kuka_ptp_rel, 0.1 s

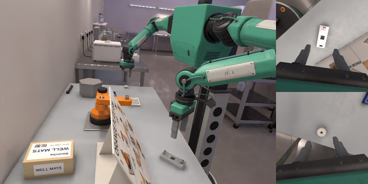R joints 88 95 -127 122 -113 58 -77, 316 -492 98, -1 0 -100, 94 35 -1, 57. L joints 36 89 -69 131 66 -67 -8, 336 412 142, 0 0 -100, 83 56 0, 61. Torso joints 761. Base. Camera 704 977 515, -30 -89 -34, -95 29 9

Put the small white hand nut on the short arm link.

R: PTP_REL {A1 -0.18, A2 -0.17, A3 -0.16, A4 -0.10, A5 -0.18, A6 -0.31, A7 0.19}
R: GRIP(56.9)
